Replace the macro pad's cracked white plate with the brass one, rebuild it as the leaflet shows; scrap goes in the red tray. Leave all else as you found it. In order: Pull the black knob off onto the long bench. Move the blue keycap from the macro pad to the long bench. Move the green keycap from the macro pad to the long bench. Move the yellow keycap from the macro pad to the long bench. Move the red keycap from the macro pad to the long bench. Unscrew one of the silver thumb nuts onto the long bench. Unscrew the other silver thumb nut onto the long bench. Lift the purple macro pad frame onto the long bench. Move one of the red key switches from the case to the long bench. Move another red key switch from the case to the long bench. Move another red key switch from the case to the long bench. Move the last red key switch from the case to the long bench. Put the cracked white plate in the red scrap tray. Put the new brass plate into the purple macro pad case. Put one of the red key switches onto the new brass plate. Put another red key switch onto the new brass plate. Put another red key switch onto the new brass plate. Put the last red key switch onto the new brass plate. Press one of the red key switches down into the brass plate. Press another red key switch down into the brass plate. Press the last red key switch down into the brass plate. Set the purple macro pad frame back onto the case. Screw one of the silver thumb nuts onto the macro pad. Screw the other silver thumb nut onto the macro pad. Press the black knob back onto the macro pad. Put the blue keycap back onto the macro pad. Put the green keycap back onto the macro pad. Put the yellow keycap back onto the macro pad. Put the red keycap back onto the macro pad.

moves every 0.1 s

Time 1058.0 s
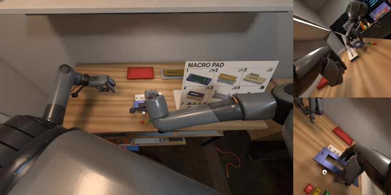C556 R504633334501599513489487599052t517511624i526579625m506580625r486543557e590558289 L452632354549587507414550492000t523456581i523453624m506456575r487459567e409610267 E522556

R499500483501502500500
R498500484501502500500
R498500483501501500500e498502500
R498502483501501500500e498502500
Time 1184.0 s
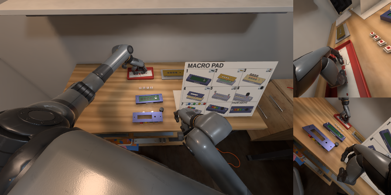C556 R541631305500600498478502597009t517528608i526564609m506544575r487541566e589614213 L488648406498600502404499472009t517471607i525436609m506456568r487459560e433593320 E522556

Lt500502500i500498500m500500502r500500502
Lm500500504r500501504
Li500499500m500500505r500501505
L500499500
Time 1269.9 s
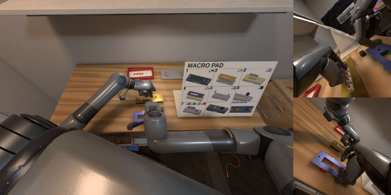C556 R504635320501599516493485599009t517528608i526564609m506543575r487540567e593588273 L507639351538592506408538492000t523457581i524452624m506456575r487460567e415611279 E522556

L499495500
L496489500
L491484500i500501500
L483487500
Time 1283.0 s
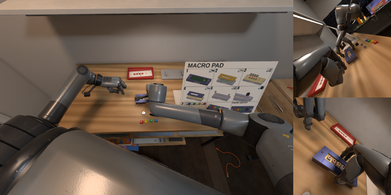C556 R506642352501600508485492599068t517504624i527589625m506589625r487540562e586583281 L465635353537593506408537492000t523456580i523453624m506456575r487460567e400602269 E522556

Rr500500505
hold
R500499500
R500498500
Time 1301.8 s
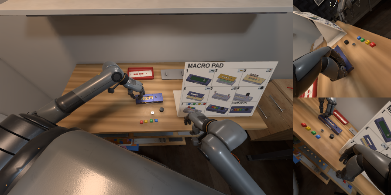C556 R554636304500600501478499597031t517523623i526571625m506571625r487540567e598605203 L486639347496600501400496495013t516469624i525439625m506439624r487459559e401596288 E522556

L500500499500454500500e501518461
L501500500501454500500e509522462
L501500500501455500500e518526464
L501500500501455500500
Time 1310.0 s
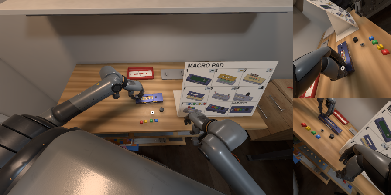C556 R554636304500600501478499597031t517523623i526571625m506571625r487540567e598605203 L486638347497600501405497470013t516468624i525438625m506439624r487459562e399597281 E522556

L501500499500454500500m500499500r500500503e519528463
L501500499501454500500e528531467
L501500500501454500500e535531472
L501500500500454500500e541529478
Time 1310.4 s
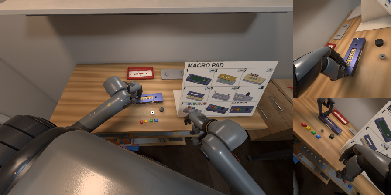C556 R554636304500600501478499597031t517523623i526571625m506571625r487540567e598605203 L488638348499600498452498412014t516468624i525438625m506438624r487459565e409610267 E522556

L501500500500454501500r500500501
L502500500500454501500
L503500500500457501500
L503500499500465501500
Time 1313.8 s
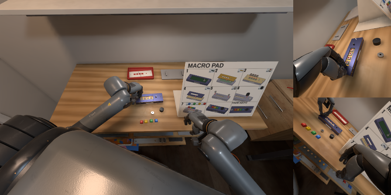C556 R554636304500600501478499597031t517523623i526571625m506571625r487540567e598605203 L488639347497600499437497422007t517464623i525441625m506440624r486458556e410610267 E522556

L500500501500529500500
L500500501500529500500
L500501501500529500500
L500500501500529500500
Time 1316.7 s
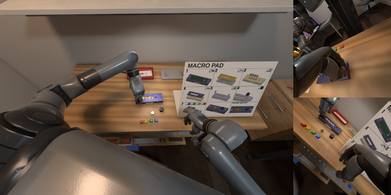C556 R554636304500600501478499597031t517523623i526571625m506571625r487540567e598605203 L484639348501600506460495592011t516467623i525440625m506439624r486458556e414588313 E522556

L500500500500490500500m500501500
L500500499500479500500i500498500
L499500499500467499500i500499500
L499500499500459499500
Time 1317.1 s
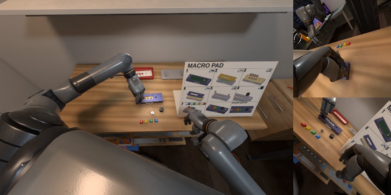C556 R554636303500600501478499597031t517523623i526571625m506571625r487540567e598605203 L484639347500600506430496571012t516468623i525439625m506440624r486458556e409589308 E522556

L500500499499455499500
L500500499499454499500
L500500499500454499500
L500500499500454499500e483507462
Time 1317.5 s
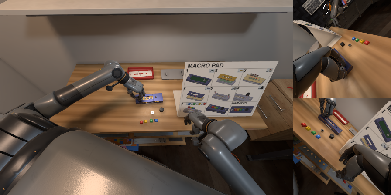C556 R554636303500600501478499597031t517523623i526571625m506571625r487540567e598605203 L485639346497600503401497512012t516467623i525439625m506440624r486458556e399590294 E522556

L500500499500454499500e490512461
L500500499500454499500e499518461
L501499500500454499500m500501499e508525461
L501499500500454499500m500502499e519532463
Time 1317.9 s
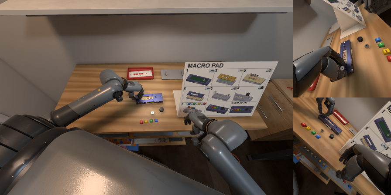C556 R554636304500600501478499597031t517523623i526571625m506571625r487540567e598605203 L487639347497600500411498454012t516467623i525439625m506439624r486458556e398598278 E522556

L501500500500454500500e528535465
L500500500500454500500
L501500500500454500500
L501500499500454500500
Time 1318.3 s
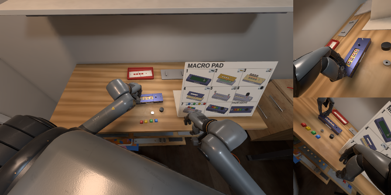C556 R554636304500600501478499597031t517523623i526571625m506571625r487540567e598605203 L488639348500600498467498406011t516467623i525439625m506440624r486458556e412612265 E522556

L501499500500454501500i500501500
L501499500500456501500m500501500
L502499501500464500500
L501500501500474500500
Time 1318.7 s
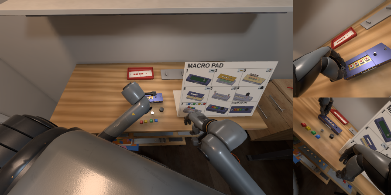C556 R554636304500600501478499597031t517523623i526571625m506571625r487540567e598605203 L488638349502600498524497403011t516467623i525439625m506440624r486458556e431620262 E522556

L501500500500486501500
hold
hold
Lt501501501i500501500m500499501r500501502
Lt501497501i499506500r500502510
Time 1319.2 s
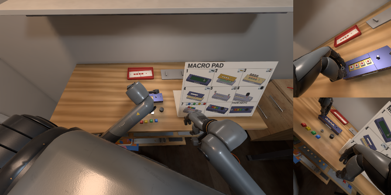C556 R554636304500600501478499597031t517523623i526571625m506571625r487540567e598605203 L488638350501600498532498405011t516468623i525440625m506440624r486458557e435621263 E522556

hold
L500500500499504500500t500494500i500501500m500499500
L500500499500510500500t500497499i500504499m500501500
L499500499500517500500t501494498i500506498m500503499r500500499
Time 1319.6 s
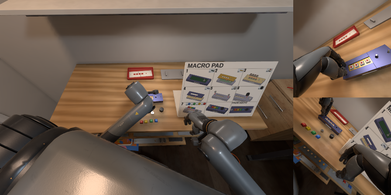C556 R554636303500600501478499597031t517523623i526571625m506571625r487540567e598605203 L488638349501600498525497403009t516466624i525441626m506439625r487460566e433621263 E522556

L499500500500524500500t501491497i499508497m500506498r500500497
L499500500500528500500t501491497m500505498
L499500499501530501500t501490497i499508497r500500497
L499500499501530501500r500500497
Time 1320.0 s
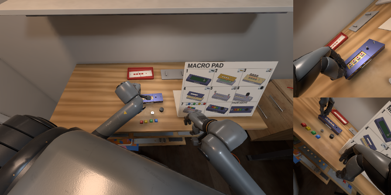C556 R554636303500600501478499597031t517523623i526571625m506571625r487540567e598605203 L489638348499600498486498401007t517465624i524442625m506440624r487459563e422617263 E522556

L499500500500529500500
L499499500500529500500r500500497
L499499500501530500500
L499500501501530500500i499506498r500499497
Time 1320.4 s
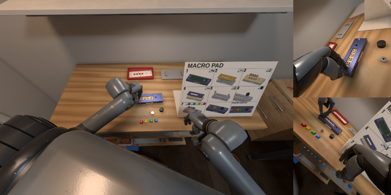C556 R554636304500600501478499597031t517523623i526571625m506571625r487540567e598605203 L488638347497600499446498416006t517465624i524444625m506440624r487459560e410610266 E522556

L499500501500529500500
L499499501500529500500
L499499501501529500500t500490497r500499498
L499499501501530500500
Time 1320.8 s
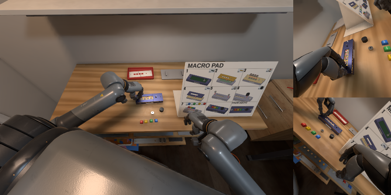C556 R554636304500600501478499597031t517523623i526571625m506571625r487540567e598605203 L487639347497600501416498447006t517465624i524444625m506441624r487458558e400601275 E522556

L499499501500530501500
L500499502500529501500
L500499502501529500500
L500499502501530500500
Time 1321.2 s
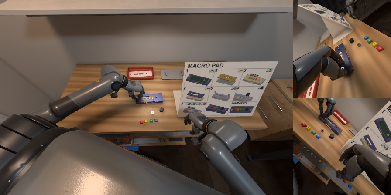C556 R554636304500600501478499597031t517523623i526571625m506571625r487540567e598605203 L486639346497600504401497487006t517465624i524444624m506440624r486458556e396593286 E522556

L500499501500530500500
L500499501500529500500
L500499501500529500500
L501499501500530501500
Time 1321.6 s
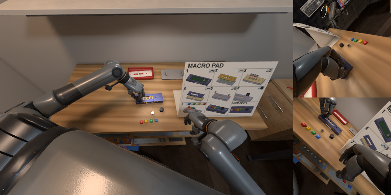C556 R554636303500600501478499597031t517523623i526571625m506571625r487540567e598605203 L485639346498600505403497525006t517465624i524444624m506440624r486458556e399589296 E522556

L501499501500530501500
L501499501500530500500t499490497i500503499m500505498r500499500
L501499501500530500500
L501499501501530500500
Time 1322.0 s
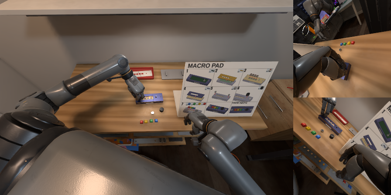C556 R554636304500600501478499597031t517523623i526571625m506571625r487540567e598605203 L484639347500600506427496568006t517465624i524445624m506441624r486457556e406588305 E522556

L502499500501530500500
L502499500500526501500
L501499500500520501500
L501499500500512500500
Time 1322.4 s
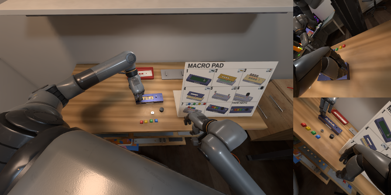C556 R554636303500600501478499597031t517523623i526571625m506571625r487540567e598605202 L483639348502600507454495588006t517465624i524445624m506441624r486457556e412587312 E522556

L501498500500505500500
hold
L501499500
Lt499491497
Lt500496499i500501500m500502499
Lt500501500i500499500m500499500
hold
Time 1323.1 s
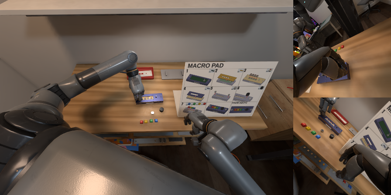C556 R554636304500600501478499597031t517523623i526571625m506571625r487540567e598605203 L483638348502600506460495592007t517465624i524444625m506440625r486457556e413587313 E522556

Lt500502500i500498500m500498500
Lt500502500i500498500m500498500
Li500498500m500498500
Li500498500m500499500
Lm500501500
L500500500500494500500
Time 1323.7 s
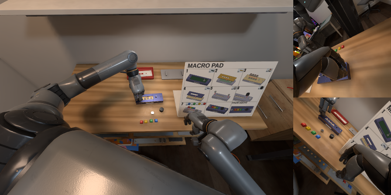C556 R554636304500600501478499597031t517523623i526571625m506571625r487540567e598605203 L484638348502600507459495591013t517468624i525440625m506438625r486457556e413587313 E522556

L500500500500485500500
L499500499500473499500
L499500499499463499500
L500500499499457499500i500501500
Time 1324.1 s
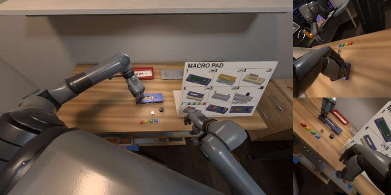C556 R554636303500600501478499597031t517523623i526571625m506571625r487540567e598605203 L484638347500600506430496571012t517468624i525440625m506438625r486457556e406588306 E522556

L500500499499454499500i500499500r500501501
L500500499499454498500
L500500499500454498500
L500500499500454499500e485508462
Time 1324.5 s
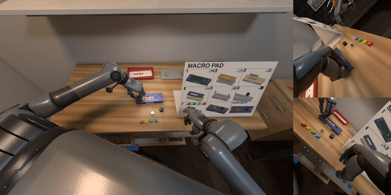C556 R554636304500600501478499597031t517523623i526571625m506571625r487540567e598605203 L485638346498600504400498503013t517468624i525439625m506438625r487458557e396588292 E522556

L500500499500455499500e494515461
L500501499500455498500e503523461
L501501500500454498500e513531461
L501501500500454499500e524537464
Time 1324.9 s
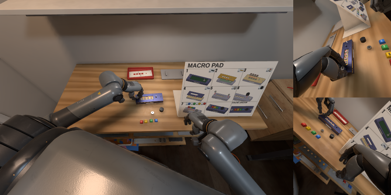C556 R554636304500600501478499597031t517523623i526571625m506571625r487540567e598605203 L487638347499600501420499440013t517468624i525439625m506438625r487458557e397598276 E522556

L500500500499454500500i500501499m500501499e533537468
L501500500499454500500
L501501500500454500500
L501501501500454500500i500502500
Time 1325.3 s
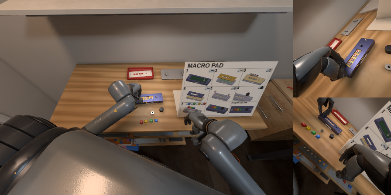C556 R554636304500600501478499597031t517523623i526571625m506571625r487540567e598605203 L488638348500600499468499405013t517468624i525439624m506439624r487458557e413613264 E522556

L501501501499455500500
L502500501499461500500
L502500501500470500500
L501500500500481500500
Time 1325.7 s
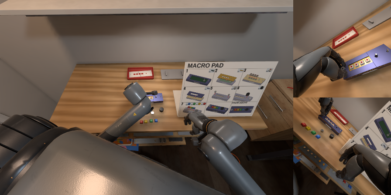C556 R554636304500600501478499597031t517523623i526571625m506571625r487540567e598605203 L488638349502600499528498404012t517468624i525440624m506439624r487458557e432620263 E522556

hold
hold
Lt500499500i500499500m500499501r500501503
Lt500494500m500504501r500502510
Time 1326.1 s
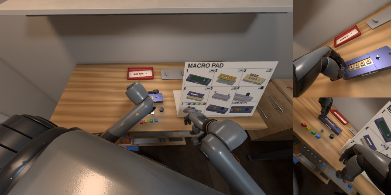C556 R554636304500600501478499597031t517523623i526571625m506571625r487540567e598605203 L489638349502600498531498405012t517468624i525440624m506438624r487458559e434621263 E522556

L500500500
Lt500494500m500505500
Lt500497499i500501500m500501499
Lt501493497i500503499m500503498r500500499
Lt501489496i500504499m500505497r500500497
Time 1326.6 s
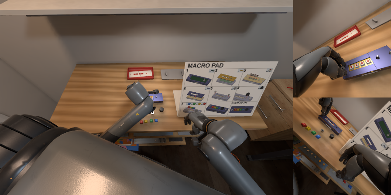C556 R554636304500600501478499597031t517523623i526571625m506571625r487540567e598605203 L489638350502600498531498405009t517465624i525439625m506441625r487460567e434621263 E522556

L500500500500503500500
L500500500500509500500r500500497
L499500501500517501500r500500497
L499500501501524501500t501491497i500503499r500500497
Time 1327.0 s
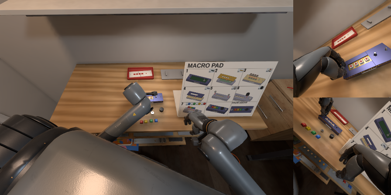C556 R554636304500600501478499597031t517523623i526571625m506571625r487540567e598605203 L489639349501600498518498402007t517464624i525440624m506441624r487460563e430620263 E522556

L499500500501528500500r500500497
L499499500501530500500
L500499500501530500500r500500497
L500500500500529501500
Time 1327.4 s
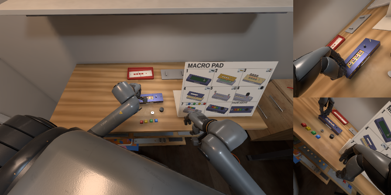C556 R554636304500600501478499597031t517523623i526571625m506571625r487540567e598605203 L488639348499600499475499403006t518464623i525440624m506442624r487460560e417615263 E522556

L500500500500529501500
L500499500501529500500i500504499r500499498
L500499500501529500500
L500500500500529500500
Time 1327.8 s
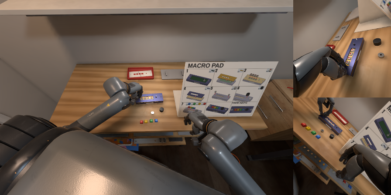C556 R554636304500600501478499597031t517523623i526571625m506571625r487540567e598605203 L488639347498600501437499422006t518464623i525440624m506442624r487459557e406607268 E522556

L500500500500529500500t499491498r500498499
L500500500500529501500
L500500500501529501500
L500500500500529500500
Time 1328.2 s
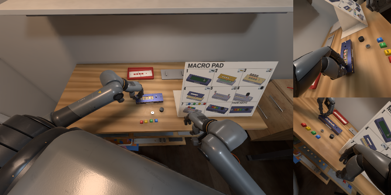C556 R554636304500600501478499597031t517523623i526571625m506571625r487540567e598605203 L487639347497600502413498451006t517464624i525441624m506442624r486457556e397596278 E522556

L500500500500529500500
L500500500500530501500
L500500500500530501500
L501500500500529501500
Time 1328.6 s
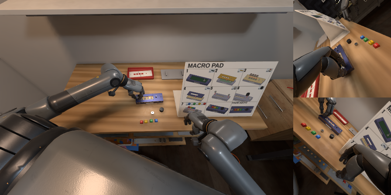C556 R554636304500600501478499597031t517523623i526571625m506571625r487540567e598605203 L486639347497600505400497493006t517464624i525441624m506442624r486457556e395588290 E522556

L501500500500529500500
L500500499500529500500
L500500499501529501500
L501500499501529501500
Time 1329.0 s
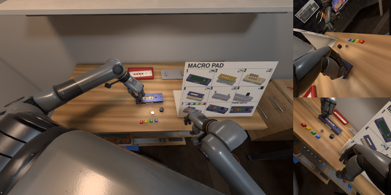C556 R554636303500600501478499597031t517523623i526571625m506571625r487540567e598605202 L485639347499600507409496540006t516464624i525441624m506442624r486457556e399587299 E522556

L501499500500529501500
L501500500500530501500
L501500500500530501500
L501500499500529501500
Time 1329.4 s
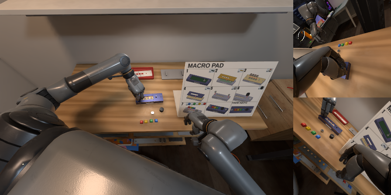C556 R554636303500600501478499597031t517523623i526571625m506571625r487540567e598605203 L484639348501600508435495576006t516464624i525441624m506442624r486457556e407586308 E522556

L501500499501525501500
L500500500501520501500
L500500500500512501500
Lt501490497m500503499
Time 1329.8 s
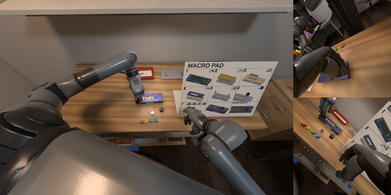C556 R554636303500600501478499597031t517523623i526571625m506571625r487540567e598605203 L484639348503600508459494591006t516464624i525441624m506442624r486457556e412586313 E522556

L500500499500501500500
hold
Lt501491497i500502499
Lt500496499i500501500m500502500
Lt500501500i500499500m500499500
hold
Lt500501500i500498500m500498500
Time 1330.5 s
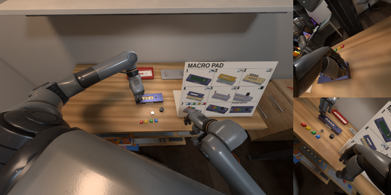C556 R554636304500600501478499597031t517523623i526571625m506571625r487540567e598605203 L484639348503600507460494592009t517466624i525440624m506441625r486457556e412586313 E522556

Lt500502500i500497500m500497500
Lm500497500
Li500499500
Lt500502500i500502500m500500499r500500501
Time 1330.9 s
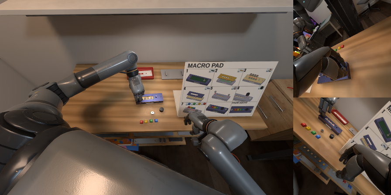C556 R554636304500600501478499597031t517523623i526571625m506571625r487540567e598605203 L484639348503600507460494592014t517468624i525438624m506438625r486457556e412586313 E522556

L500499500500494500500i500501500m500501500r500501505
L500499500500485500500t500501499r500503506
L500500500499473499500t500500499r500502507
L499501499499462499500r500501505
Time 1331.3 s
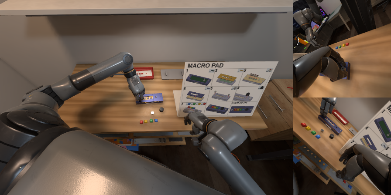C556 R554636303500600501478499597031t517523623i526571625m506571625r487540567e598605203 L484638348502600507441495581014t517469624i525439624m506438625r487460562e408586310 E522556

L499500499499456498500r500500504
L500499499499455498500
L500500499499455498500
L500500499499454498500
